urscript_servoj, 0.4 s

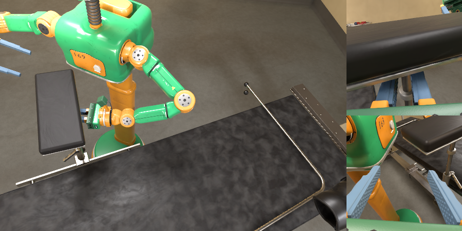R joints 5 73 14 95 -29 110 -59, 234 -204 375, -26 91 -31, 95 18 -26, 80. L joints 56 72 -85 131 -146 -13 30, 343 11 334, 37 -93 -3, -93 -37 0, 16. Torso joints 880. Camera 661 443 1058, -55 -9 -83, -36 92 13
servoj([0.0944, 1.2720, 0.2363, 1.6543, -0.5129, 1.9175, -1.0369]) # right
rq_move(0) # right
servoj([0.9828, 1.2628, -1.4749, 2.2892, -2.5530, -0.2335, 0.5182]) # left
rq_move(205) # left
set_torso([0.880])

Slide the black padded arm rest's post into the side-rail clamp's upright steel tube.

servoj([0.0865, 1.2700, 0.2455, 1.6570, -0.5138, 1.9184, -1.0357]) # right
servoj([0.9685, 1.2515, -1.5051, 2.2654, -2.5176, -0.2628, 0.4486]) # left
rq_move(255) # left
